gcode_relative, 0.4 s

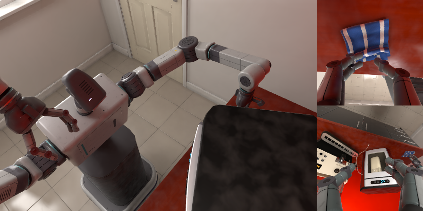R 340 -160 1362, 47 17 -87, -34 94 0, 69, tips 0 -44 146, 12 43 146, -12 43 147. L 573 490 973, 1 1 -100, 1 -100 -1, 25, tips 0 17 145, 12 -25 146, -12 -24 146. Camera 763 -191 1868, -46 42 -78, 75 65 -9

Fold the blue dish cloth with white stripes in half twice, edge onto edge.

T1 G91 G1 X0.0 Y0.0 Z0.0 A0.0 B0.0 C0.0 S69.5
T2 G91 G1 X4.2 Y4.1 Z-2.0 A0.5 B0.1 C-39.1 S24.6
